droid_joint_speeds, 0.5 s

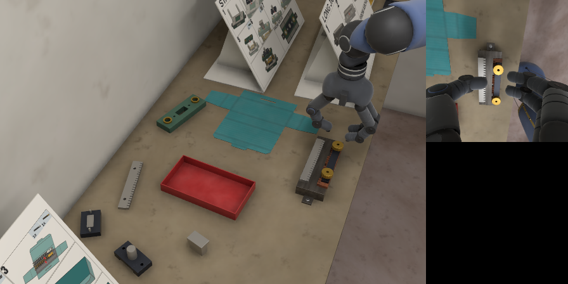R joints 162 38 -127 124 -74 51 -36, 528 -223 102, 0 0 -100, -94 -34 0, 35, tips 0 -29 158, 15 28 160, -15 28 160. Torso joints 234. Base. Camera 86 670 987, 50 -52 -69, -73 -69 -1

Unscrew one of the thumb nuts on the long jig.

[-0.09, 0.07, -0.01, 0.13, 0.08, -0.15, 0.10, 0.74, 0.000, 0.000, 0.000, 0.000, 0.000, 0.000, 0.000, 0.000, 0.000, 0.002, 0.000, 0.000, 0.000]
